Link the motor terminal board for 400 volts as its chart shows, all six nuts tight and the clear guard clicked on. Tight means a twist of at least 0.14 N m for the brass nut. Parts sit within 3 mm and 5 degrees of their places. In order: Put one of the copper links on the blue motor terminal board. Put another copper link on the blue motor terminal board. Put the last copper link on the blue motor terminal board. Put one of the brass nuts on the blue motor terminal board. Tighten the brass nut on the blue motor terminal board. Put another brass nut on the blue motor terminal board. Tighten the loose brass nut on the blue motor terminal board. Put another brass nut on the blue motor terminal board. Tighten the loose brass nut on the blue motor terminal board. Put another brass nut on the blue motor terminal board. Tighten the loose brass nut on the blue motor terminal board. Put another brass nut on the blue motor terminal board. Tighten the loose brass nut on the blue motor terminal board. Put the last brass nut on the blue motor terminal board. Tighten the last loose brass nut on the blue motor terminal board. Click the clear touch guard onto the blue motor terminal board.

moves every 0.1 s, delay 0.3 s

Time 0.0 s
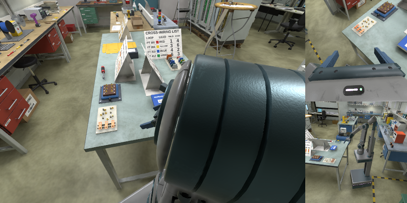C543 R495620353433568528545508589110e512525270

hold
B500500502
B499500509
B498500519
B498500530
B497500538
R499500500 B497500546
B496500553
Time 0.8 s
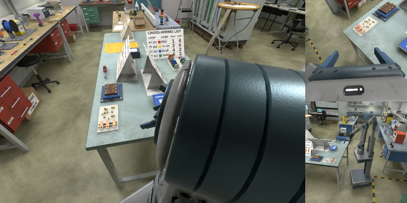C543 R495620353433568528545508589110e512525270

B495500561
B494500567
B494500572
B494500576
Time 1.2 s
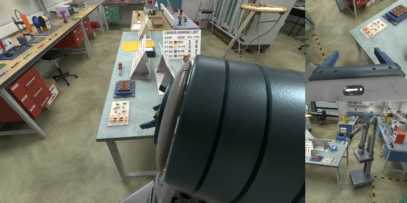C543 R494620353433568528545508589110e512526270

B494499580
B494499583
B494499584
B493499584
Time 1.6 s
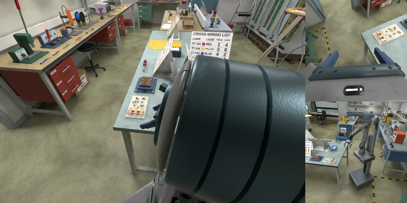C543 R494620353433568528545508589110e512526270

B493499583
B494499581
B494499577
B494499573
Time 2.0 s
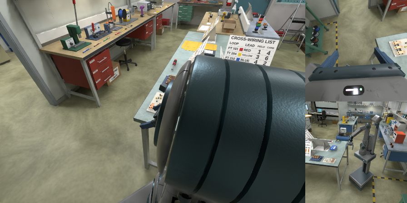C543 R494620353433568528545508589110e512526269

B494499568
B495499562
B496500555
B497500547
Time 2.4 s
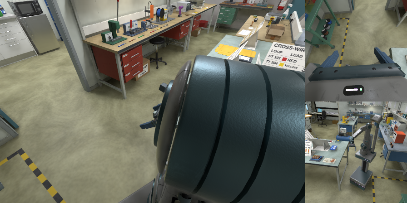C543 R494620353433568528545508589110e512526270

B497500539
B498500531
B498500522
B499500512
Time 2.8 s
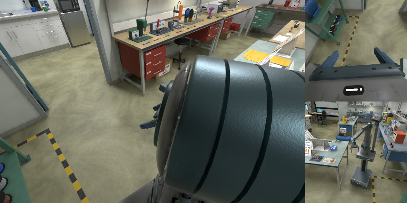C543 R494620353433568528545508589110e512526270

R501500500
B504500499
B508500498
B514500497
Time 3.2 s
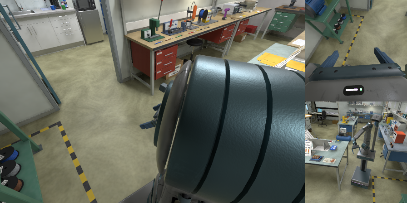C543 R494620353433568528545508589110e512526270

B518500496
B523500496
B527500495
B532500494
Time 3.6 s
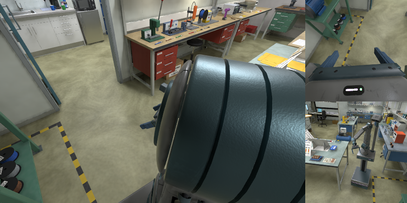C543 R495620353432568529545508589110e512526270

B537499493
B541499493
B545500493
B549500493
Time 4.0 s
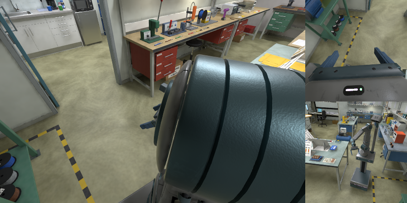C543 R495620353432568529545508589110e512526270

B553499490
B556499488
R500500501 B559499490
B562499490
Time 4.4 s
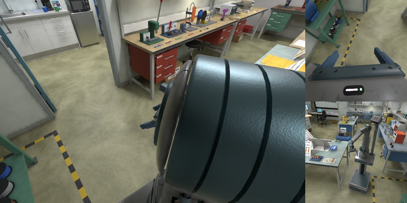C543 R495620353432568529545508589110e512526270

B565499488
B567499488
B569499488
B571499487
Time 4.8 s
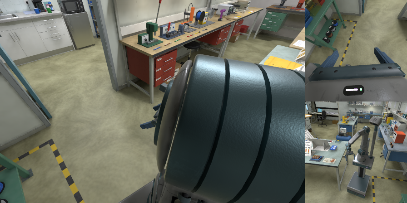C543 R495620353433568529545508589110e512526270

B573499486
B575499486
B575499486
B576499486
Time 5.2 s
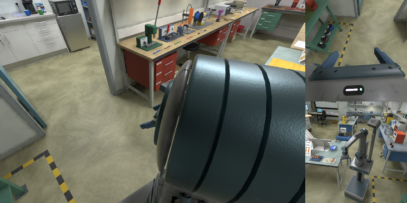C543 R495620353433568528545508589110e512525270

B576499486
B576499486
B575499486
B575499486
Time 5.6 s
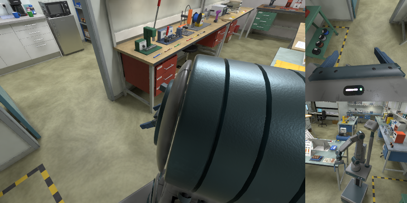C543 R495620353433568528545508589110e512525270

B574499486
B573499486
B571499487
B569499487
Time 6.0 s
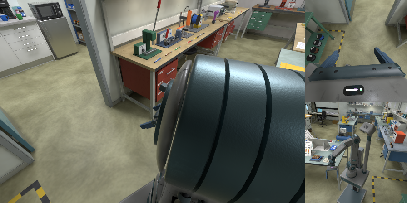C543 R495620353433568528545508589110e510525273

B567499488
B565499488
B562499489
B559499489
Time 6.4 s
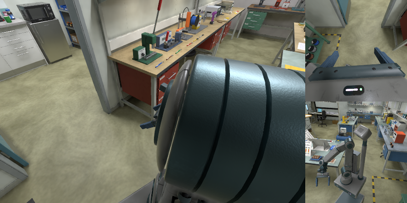C543 R495620353433568528545508589110e512525270

B556499490
B552500491
B548500492
B544500492
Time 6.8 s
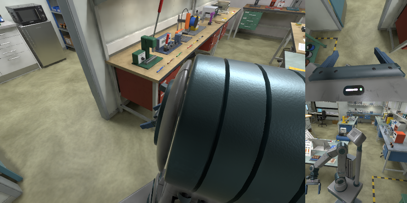C543 R495620353433568528545508589110e512525270

B541500491
B536500493
B532500493
B527500494
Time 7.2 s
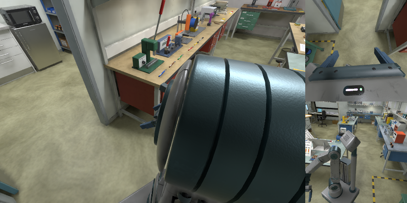C543 R495620353433568528545508589110e512525270

B523500495
B518500497
B513500497
B507500498
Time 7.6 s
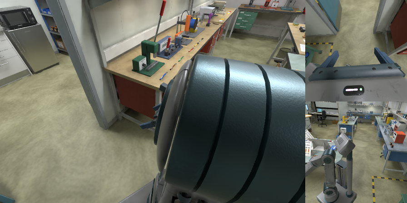C543 R495620353433568528545508589110e512525270

B503500498
B501500496
B502500492
B504500487
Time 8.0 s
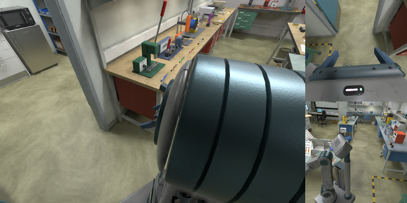C543 R495620353433568528545508589110e513525270

B506500483
B507500478
B509500473
B511499469
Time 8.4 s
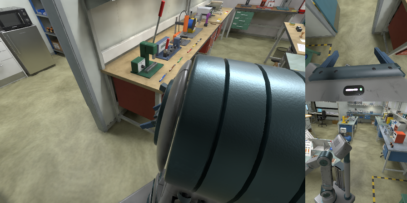C543 R495620353433568528545508589110e512525270

B512499465
B513499461
R501500500 B515499457
B517499452
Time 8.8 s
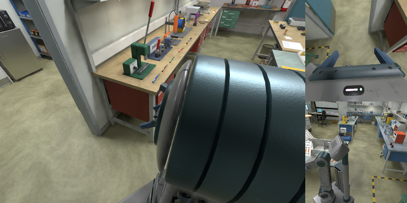C543 R495620353433568528545508589110e512525270

B518499449
B519499445
B520499441
B522499437
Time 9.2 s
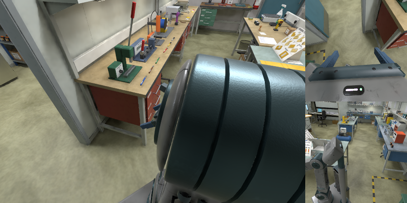C543 R495620353433568528545508589110e512525270

B523498434
B524498430
B524498428
B525498427
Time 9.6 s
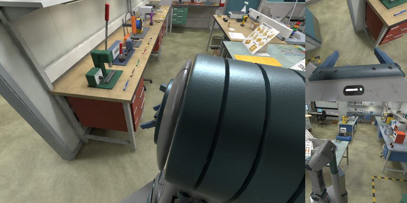C543 R495620353433568528545508589110e512525270

B527498424
B528498421
B528498419
R501500500 B528497417
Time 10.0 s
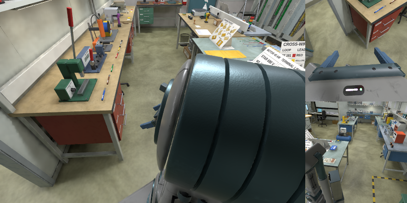C543 R495620353433568528545508589110e512525270

B529497416
B529497415
B529497415
B530497414
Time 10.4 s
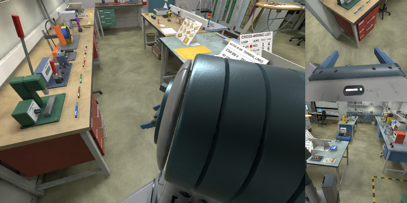C543 R495620353433568528545508589110e512525270

B530497414
B530497414
B530497413
B529497414
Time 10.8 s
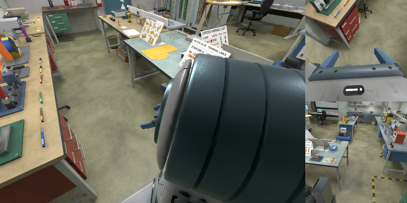C543 R495620353433568528545508589110e512525272

B529497414
B529497416
B529497417
B528497419
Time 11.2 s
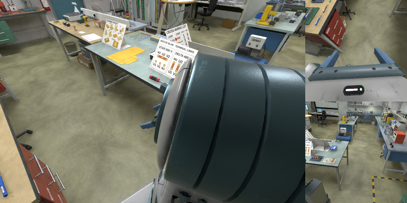C543 R495620353433568528545508589110e513525270

B527497421
B526497423
B526497426
B525497429
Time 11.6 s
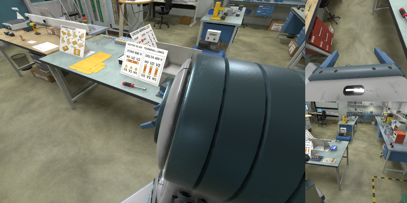C543 R495620353433568528545508589110e513525270

B524497433
B523497436
B522497439
B521498443
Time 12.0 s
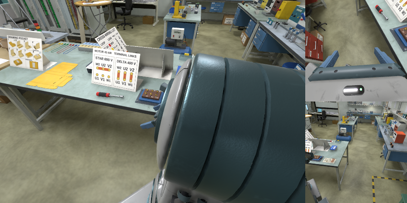C543 R495620353433568528545508589110e512525271

B519498447
B518498451
B517498453
B515498458
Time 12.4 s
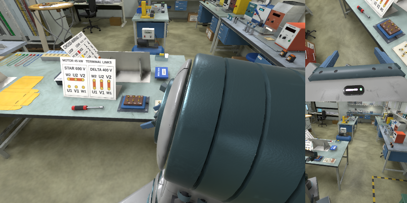C543 R495620353433568528545508589110e512525271

B514498462
B512498465
R499500500 B511498469
B509498474
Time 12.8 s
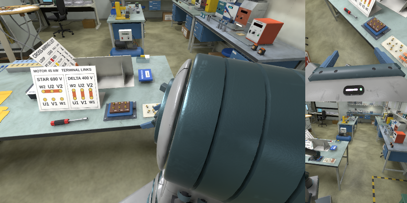C543 R495620353433568528545508589110e513525270

B508498478
B506499482
B505499486
B503499489
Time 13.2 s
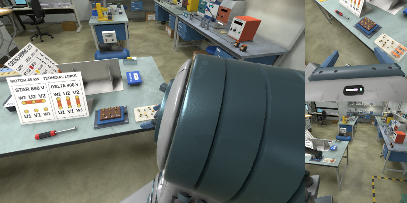C543 R495620353433568528545508589110e512525270

hold
hold
hold
R500500501 B500500500
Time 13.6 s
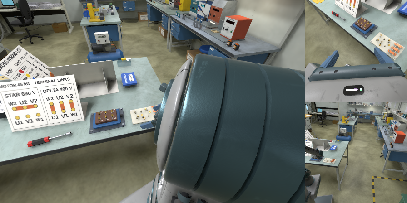C543 R495620353433568528545508589110e512525270

R499500505501501501500
R497499511502503503500
R496498518502505504500
R495498526503507505500
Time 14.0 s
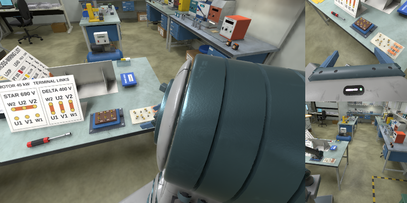C543 R495620353433568528545508589110e512525270

R495499533504509507500
R496501538505511507500
R499504542504514506500
R501508545503516505500
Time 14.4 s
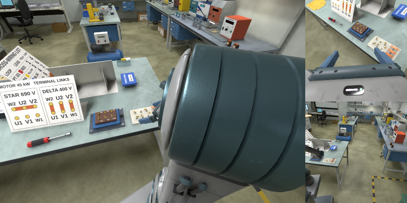C543 R493619360431563535551507586110e514525275

R504513546503517504500
R507518545502518502500e496505538
R510523541500519500500e490506537
R512527538499520498500e486507536
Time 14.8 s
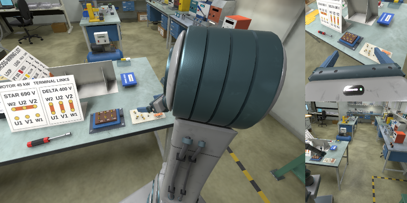C543 R493621378435555552566508575110e515525288

R515529533498519496500e485509533
R515529525497517495500e484509529
R514527519497515495500e483509526
R513524515497514495500e484509522
